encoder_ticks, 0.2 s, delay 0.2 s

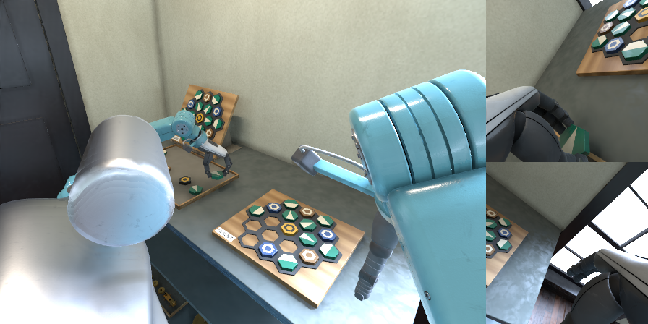R joints 155 60 -66 107 100 -114 50, 482 -297 295, 0 0 -100, 100 0 0, 96, tips 15 -12 123, 21 106 124, 4 106 125. L joints 112 76 -65 113 85 -75 20, 592 348 74, 0 1 -100, -96 29 0, 39, tips 15 -20 124, 21 -73 125, 4 -74 125. Torso joints 32. Base. Camera 200 -374 550, 51 73 -46, 83 -56 3
3812,2726,1300,3271,3180,745,2619,96,15,-12,123,21,106,124,4,106,125,3327,2918,1304,3330,3013,1193,2271,39,15,-20,124,21,-73,125,4,-74,125,32,0,0,2048

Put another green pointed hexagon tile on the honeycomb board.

3812,2726,1300,3270,3180,745,2619,96,15,-12,123,21,106,124,4,106,125,3354,2777,1280,3348,3039,1198,2256,24,16,-33,122,20,-64,123,4,-69,124,32,0,0,2048
